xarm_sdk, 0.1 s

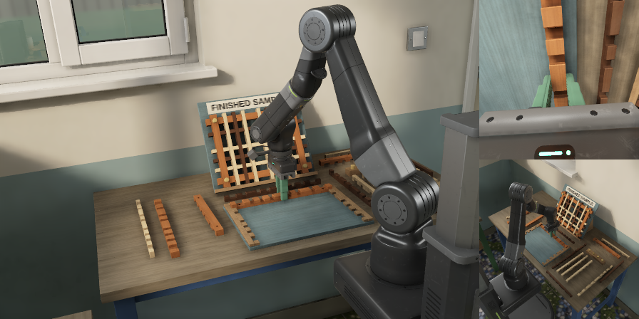R 484 137 827, 0 -1 -100, 100 0 0, 21. Base. Camera -788 621 1481, 90 -25 -36, -29 -95 -6
arm.set_servo_cartesian([484.2, 137.4, 826.6, -179.9, 0.5, 90.2])
arm.set_gripper_position(166)
base.move(0.0, 0.0, 0.0)

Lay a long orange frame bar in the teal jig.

arm.set_servo_cartesian([485.4, 138.5, 826.1, -179.9, 0.5, 90.2])
arm.set_gripper_position(0)
base.move(-0.1, 0.0, 0.0)
